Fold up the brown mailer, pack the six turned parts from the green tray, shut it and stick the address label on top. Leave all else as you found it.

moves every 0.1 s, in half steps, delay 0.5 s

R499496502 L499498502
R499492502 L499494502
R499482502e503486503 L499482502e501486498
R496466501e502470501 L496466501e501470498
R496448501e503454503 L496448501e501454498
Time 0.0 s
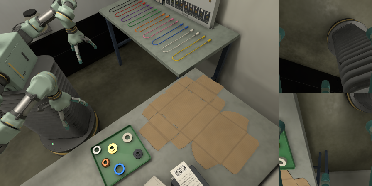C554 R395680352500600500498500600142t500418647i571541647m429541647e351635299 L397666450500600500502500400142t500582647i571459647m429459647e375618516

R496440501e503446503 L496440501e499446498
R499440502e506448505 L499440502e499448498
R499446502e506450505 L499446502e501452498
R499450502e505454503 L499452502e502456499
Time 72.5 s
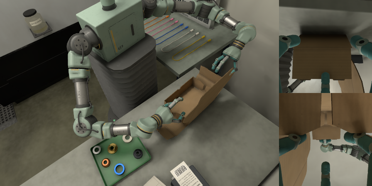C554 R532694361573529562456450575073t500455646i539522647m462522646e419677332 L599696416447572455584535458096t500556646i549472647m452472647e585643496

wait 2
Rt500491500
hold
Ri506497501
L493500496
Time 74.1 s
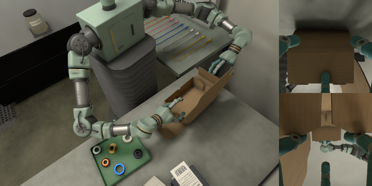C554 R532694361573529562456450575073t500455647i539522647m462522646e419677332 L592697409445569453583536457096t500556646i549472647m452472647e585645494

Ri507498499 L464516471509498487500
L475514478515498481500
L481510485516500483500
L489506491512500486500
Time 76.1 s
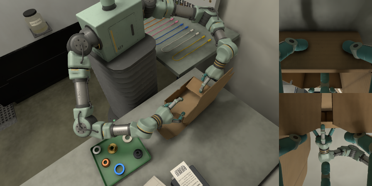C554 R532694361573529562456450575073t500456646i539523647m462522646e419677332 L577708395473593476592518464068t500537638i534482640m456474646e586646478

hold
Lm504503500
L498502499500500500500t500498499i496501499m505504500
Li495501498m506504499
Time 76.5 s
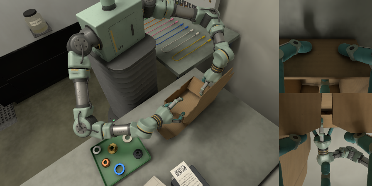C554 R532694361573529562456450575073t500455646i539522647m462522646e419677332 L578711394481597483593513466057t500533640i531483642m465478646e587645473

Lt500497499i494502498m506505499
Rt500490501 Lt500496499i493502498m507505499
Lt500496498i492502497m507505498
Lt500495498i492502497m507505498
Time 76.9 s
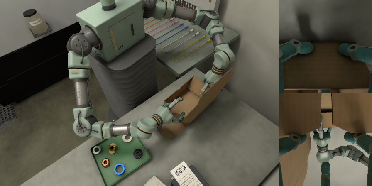C554 R532694361572529562456450575073t500455646i539522647m462522646e419677332 L578714393478596480593514466055t500534639i530485640m467480646e586647474

Lt500495498i491503497m508505497
Lt500495498i491503497m508506497
L497498497t500495498i491503497m509506497
Lt500495498i491502497m509506497
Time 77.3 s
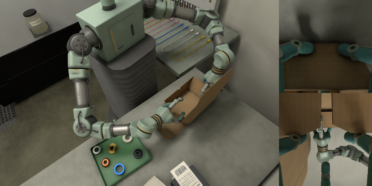C554 R532694361572529562456450575073t500455646i539522647m462522646e419677332 L578714394478596481593514466050t500532639i528486639m470482645e586647474

Lt500494497i491502496
Li491502496m508505496
Lt500492493i488503489m510506489
Lt500492491m510507489
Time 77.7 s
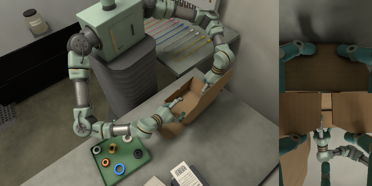C554 R532694361572529562456450575073t500455646i539522647m462522646e419677332 L579714394478596481593514466044t500530637i526488638m473484644e586647474

Li489502490m510507489
Rt500491501 Lt500493493
Lt500493495i492500495m513508490
Lt500492497m513508490
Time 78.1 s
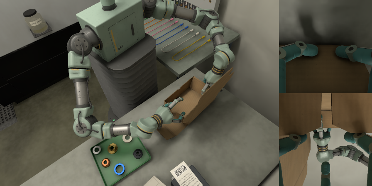C554 R532694361572529562456450575073t500455646i539522647m462522646e419677332 L579715394478596481593514466036t500527636i523491636m478487643e586647474

Lt500493499i494499499m510506490
Lt500491501i493500501m510506490
Lt500491500i493500500m511507489
L496498499501502498500t500488497i489503496m516510487
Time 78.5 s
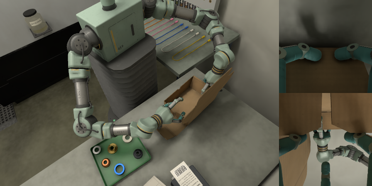C554 R532694361573530562456450575073t500455647i539522647m462522646e419677332 L579715394479596481593514466031t500525629i517494628m477486638e586647474

L498502501505502494500t500488495i489503494
L500502500508502491500t500488495i489503494m517512487
Rt500491500i507498499 L500502500510502491500
L500500500510502491500
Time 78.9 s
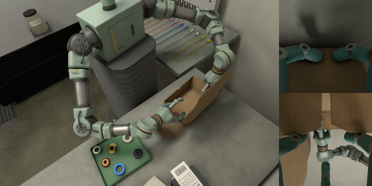C554 R532694361572530562456450575073t500455647i539523647m462522646e419677332 L579715394479596481593514466028t500522630i516494629m477486635e586647474

L500500500508500491500
hold
Ri508498500
hold
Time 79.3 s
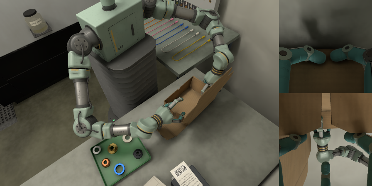C554 R532694361573529562456450575073t500455647i539522647m462522646e419677332 L580715394483597485594511466021t500517631i510498626m476484634e586646472

hold
hold
hold
Ri508498501
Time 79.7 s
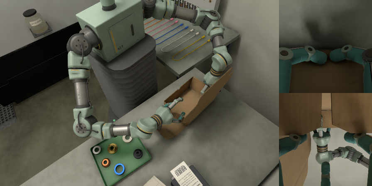C554 R532694360573529562456450575073t500455647i539522646m462522646e419677332 L580716394487598488594509467021t500517632i510499626m476484634e586646470

L501498502
L501498504
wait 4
R503514503t500502496i498497495m505497494
R507510508t500504495i496497495
R512498513t500505495i496497494m504497494
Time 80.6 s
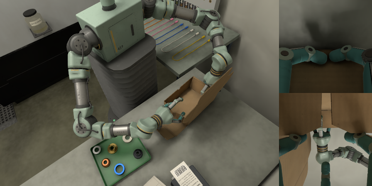C554 R532694360573529562456450575073t500455647i539523647m462522646e419677332 L580716394487598488594509467020t500516631i509499626m476484634e586646471

R516482518498500501500t500505494i497496494m504498494
R516468525492500507500t500505494i497496494m504497494e524486489
R515460529483500513500i496497494m504498494e529468477 Li495499498
R513460536475502520500t500502497i496497494m504498496e540450465 Lt500496497i497498500m513509492
R515462542470502524500t500501498i496497496m504498497 Lt500495497i496498499m514510491
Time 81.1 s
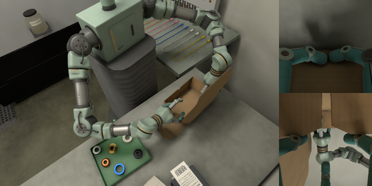C554 R533695361572530562457450575064t500460642i534522643m467520641e420677332 L580716394487598488594509467019t500515631i509499626m476485633e586646471

R516466545466502527500t500502498i496497498m504497499 Lt500498498i500496501m510508494
R520470546467502529500t500503498i496498500m504497500
R528480552465504529500t500504498i495498500m504497500 Li499496501
R537488562465504529500t500504499i495498500m504498500 Lm509508494
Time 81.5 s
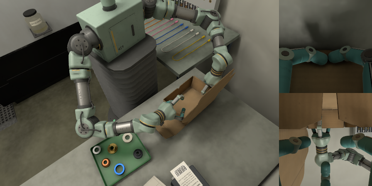C554 R536690365571538560459452578052t500465636i530517636m471517634e425672328 L580716395487598488594509467016t500514630i508499626m479486632e586645471

R550500570462506528500t500504500i495497500m505498500
R559508578462506526500t500503500i496497500m504498500
R565516583463506524500t500505500i496497500m504498500 Li498497500
R567518584465506523500t500506500i495497500m504497500 Lm509507494
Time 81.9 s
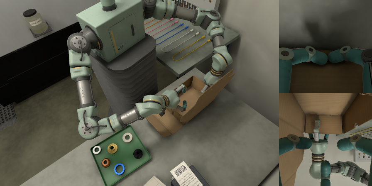C554 R538686372564557551466462586044t500467634i526515633m475514633e434664323 L580716395487598489594509467016t500514630i509499626m479486632e586646471

R572522581468506520500i495497500m504497500
R576526578473506514500t500504500i495497500m504497500
R573530568480504510500t500504500i495497500m504498500
R563530558487504506500t500505500i495497500m505498500
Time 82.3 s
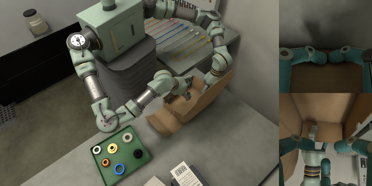C554 R548687385552579531476479595033t500472633i520511633m481511633e465651328 L580716395487598489594509467017t500515630i509499626m479486632e586646471

R545524539492502502500t500505500i495497500m505498500
R526516524t500505500i495497500m504497500
R509508508t500505500i495497500m504497500 Li498498500
Rt500505500i495497500m504497500 Lt500498499
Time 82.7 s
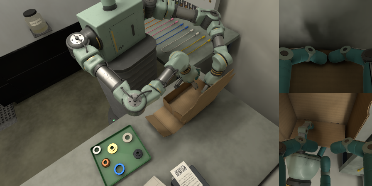C554 R562692399543589513481495598021t500478633i514508633m485508633e488644345 L580716395487598488594509467017t500515630i509499626m479486632e586646471

R496498501t500505500i496498500m505498500
Rt500505499i497498499m505498499
Rt500506499m504498499 Lt500494498i495499499m512508494
Rt500505500
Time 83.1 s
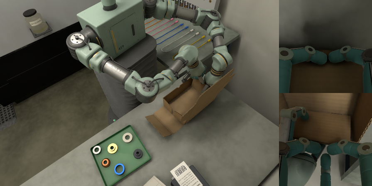C554 R570697406541591508482499598010t500483633i509505633m490506633e494644353 L580716395487598488594509467017t500515630i509499626m479486632e586646471

Rt500505500
R495496497t500508494i487493490m512493490 Li495500498m512509493
Rt500515486i478488478m522487478
Rt500521480i472484467m528484467
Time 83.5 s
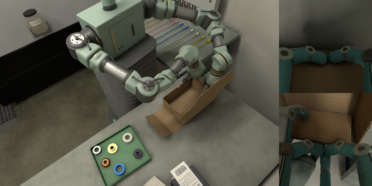C554 R570697406541591508482499598000t500490633i506503634m493503634e494645354 L580716395487598488594509467017t500515630i509499626m479486632e586646471

Rt500520482i473485469m527485469
Ri474485469
Rm526485470
Li495500497m513509493
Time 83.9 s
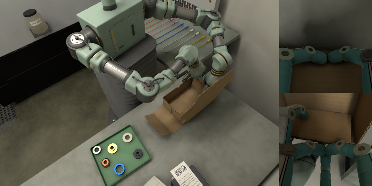C554 R570697406541591509482499598000t500493633i505503634m494503634e494645354 L580716395487598488594509467016t500514631i509499627m479486633e586646471

R498500501500502500500 Lm512509493
R501502504500504500500
R503506510500506500500e508500512
R504508513499510498500e511496516
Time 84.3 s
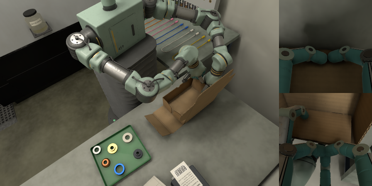C554 R570697406541591509482499598000t500494632i505502633m495503633e494645353 L580716395487598488594509467016t500514631i509499627m480486633e586646471

R503512511e510496514
R500512506499506498500e507496508
R496514499500502500500e501502502
R493512496i474485470e498504499
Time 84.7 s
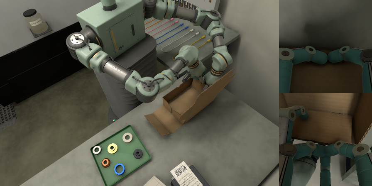C554 R570697406541591508483499599000t500494632i505502633m495503633e494645354 L580716395487598488594509467015t500514631i509499627m480486633e586646471

R490516495
R489520493
R490524495
R492524494 Lm511509493
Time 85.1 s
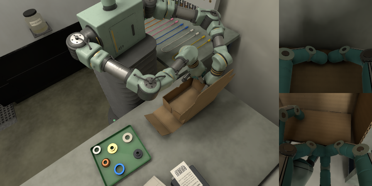C554 R571700408542590506488500599000t500494632i505502633m495502633e495644356 L580716395487598488594509467015t500514631i509499627m480486633e586646471

R492526494 Lm512509493
Lt501493495i493501495m514510491
Lt501492495i492501495m515511490
R495524497 Lt501492494i492501494m516511489
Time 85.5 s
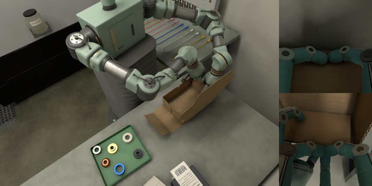C554 R571700408543590506487499599000t500494632i504502632m495502632e495644355 L580716395487598488594508467015t500514631i509499627m480486633e586646471

hold
hold
R495512497t500518484i476486473m526486473 Lt501488491i488503491m521514484
R498500499t500518485i476487474m525487474 Lt501487491i488503490m522515483
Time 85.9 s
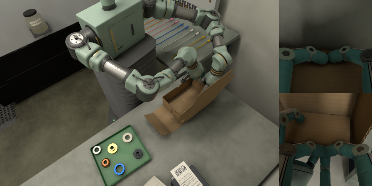C554 R570700407543590506487499599000t500494632i504502632m494502632e495644355 L580716395487598488594509467015t500514631i508500626m480486633e586646471

R498488499t500517485i477487475m524487475 Lt501485490i486504490m524516482
R498478501t500517486i477487476m524487476
Rm523487476
R497486503i477487477m523487477 Lt500487491i486505491m517513487
Rt500516487i478487477 Lt500488492i487504493m515512489
Rm523488477 Lt500491495i490501497m510510493
Li490502495m510510491
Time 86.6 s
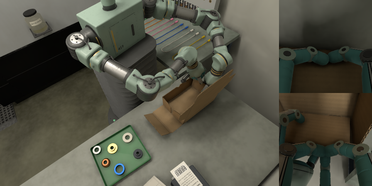C554 R570700407542591506488499599000t500494632i505502633m495502632e495643355 L580716395487598488594509467008t500511630i507500625m485489631e586646471

Ri478488477
Lt500489493i489503494m512512490
hold
Lt500488492i487504492m514513488
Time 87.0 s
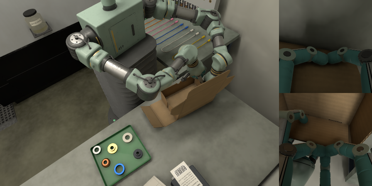C554 R570698407542590506488499599000t500494632i505502633m495502633e495642355 L580716395487598488594509467006t500510630i507500626m488489631e586645471

Lt500487491i486504491m515513487
Lt500489493i488503493m513512489
Lt500491494i490502495m510511491
Lt500492495i492501497m508510493
Lt500493496i493500498m507509494
Lt500494496i494500498m506508494
Lt500495497i495499499m505508495
hold
R498498499500502500500t500518485i476486474m525486474 Lm504508495
R500498500500508500500t500519483i475486471m526486471 Lt500496497i496499499
R503500503500514500500i474485470 Lm504508496
R506502507500522500500m526485470e515494521
R506508507500526500500e517488522
R505512503500522500500t500519482e512494517
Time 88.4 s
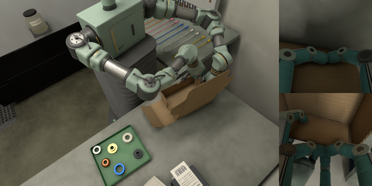C554 R570698407542590506488499599000t500494632i505502633m495502633e495642355 L580715395487598488594508467006t500510632i507500628m488489633e586645471

R501516502e505502511
R496518499
R495520497 Li496498499
R495526497 Li496498500
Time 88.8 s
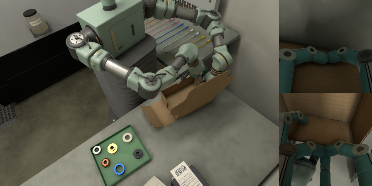C554 R571699408542591502498499600000t500494632i505502633m495502633e496642357 L580716395487598488594509467006t500510632i507500628m487489633e586645471

R495532497
R493538498m527486471
R493542498t500520483 L498500499m504507496
R493544496
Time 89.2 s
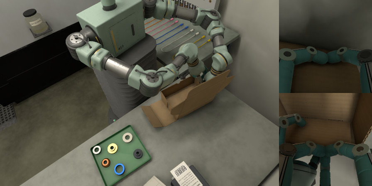C554 R572700408543590499505499600000t500493632i504502632m495502632e498641359 L580716395487598488594508467007t500510632i507500628m487490633e586645471

R493546496499502504500i475486472m527486472
hold
Lt500495497i495498499m505508495
hold
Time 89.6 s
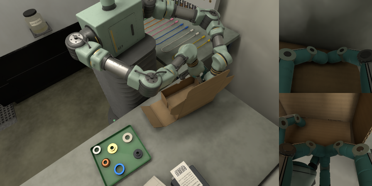C554 R572701408544590499504499600000t500493631i504502632m494502632e498642358 L580716395487598488594508467007t500510632i507500628m487490633e586646471

hold
Lt500497499i497499500m503504498
Lt500501500i499500500m501500500
Lt500502500i501499500m499499500
Lt500503500i503498500m497499500
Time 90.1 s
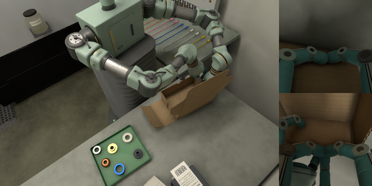C554 R572701408544590499505498600000t500493631i504502632m494502632e498642358 L580716395487598488594508467007t500510632i507500628m487490633e586646471

Lt500503499i503497500m496498499
Lt500509500i509493502m493497499
Lt500516501i518486504m487494501
Lt500517502i522483503
Li518485502m493497499
Li506494501m497499499
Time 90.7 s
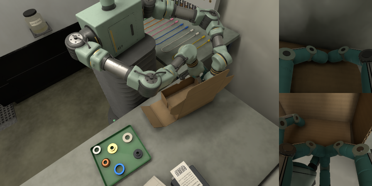C554 R572701408544590499505498600000t500493631i504502632m494502632e498642358 L580716395487598488594509467012t500513632i510500628m484489633e586646471

L500498500500508500500t500502500i499500501
L500498500500520500500t500500499i496503501
L500498500500532500500
L500498500500536500500
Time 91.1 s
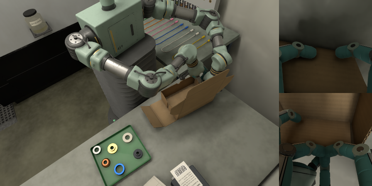C554 R572701408544590499505498600000t500493631i504502632m494502632e498642358 L580716395487598488594509467048t500531634i529484632m473484634e586646471

L501498502500530500500
L502496501500518500500
hold
L502498501
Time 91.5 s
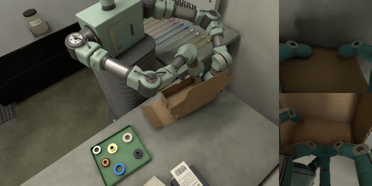C554 R572701408544590499505498600000t500493631i504502632m494502632e498642358 L580716395486598490590508457049t500532633i528484633m472484633e586645470

hold
hold
R495544497
hold
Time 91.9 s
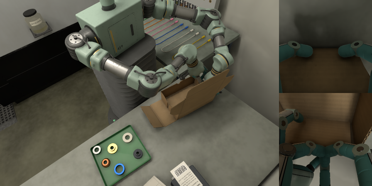C554 R572701408544590499505498600000t500493631i504502632m494502632e498642358 L580715395485598492583508445048t500532633i528484633m472484633e587644469

L502502499
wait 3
R495536497t500519484m526486472
R495528497t500510491i485492483m517492483
R495512497t500492499i506504497m496504497
R493492496t500478502i522513501m480513501
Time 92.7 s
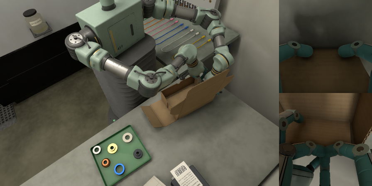C554 R572701408544590499505498600000t500493631i504502632m494502632e498642359 L580715395485598492583508445048t500532633i528484633m472484633e587644469

R478468490t500477505i524514503m479514503
R459444481502500499500t500481504i522513503m482511503
R429440467504498501500i510506501
R408448452507498502500i503502500
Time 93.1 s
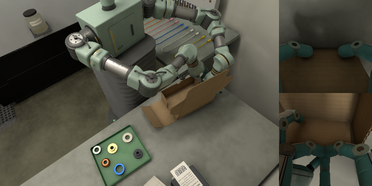C554 R572701408543590499505498600000t500493630i504502631m494502631e498642359 L580716395485598492583508445048t500532633i528484633m472484633e587644469

R394462440507498504500
R391470435510498505500t500500499
R388480431512498505500
R388486431513496502500
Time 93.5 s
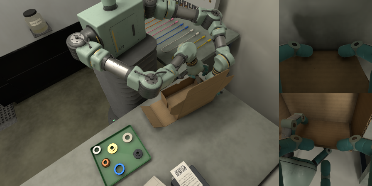C554 R566694405542591500505498600047t500469634i528516632m474515633e495637352 L581716395484598492583508445048t500532633i528484633m472484633e587644469

R388494427513496500500e376512414
R390498425514496498500e361516421
R392502420513498496500e347518429
R392506420515498493500e334522441
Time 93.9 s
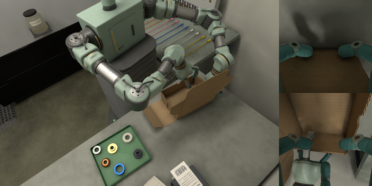C554 R549689395540591505504493600048t500468633i528516632m472516633e485635339 L580716395484598492583509445048t500532633i528484633m472484633e587644469

R392510420514498492500
R393514423514498492500
R395526427512498490500
R396536431510498491500
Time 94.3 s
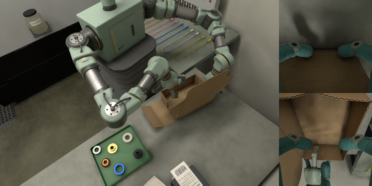C554 R527688380541590514502484599048t500468633i528516632m472516633e456638320 L580716395484598492583509445048t500532633i528484633m472484633e587644469

R399550436507498489500e336506516
R407560440505500488500e353500525
R423574452503500491500
R440580466504500493500
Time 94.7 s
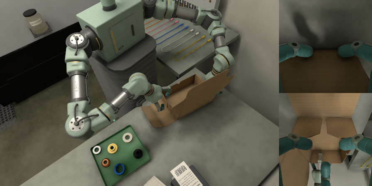C554 R511690367545587521500476597048t500468633i528516632m472516633e431640314 L580716395484598492583509445048t500532633i528484633m472484633e587644469

R463570480
R480554489
R493530498
hold
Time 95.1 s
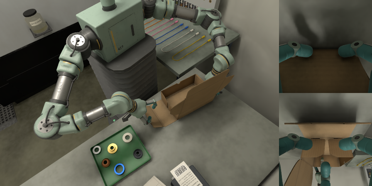C554 R491701354551582526497471596048t500468633i528516632m472516633e395642317 L580715395485598492583508445048t500532633i528484633m472484633e587644469

hold
hold
hold
hold
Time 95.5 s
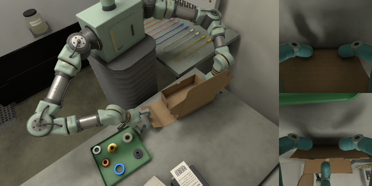C554 R486712351553581527496470595048t500468633i528516632m472516633e390645320 L580716395485598492583509445048t500532633i528484633m472484633e587644469

R501498502
R503498503
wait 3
R502506506499500498500 L498480507
R507514508501502496500 L499458511501500498500
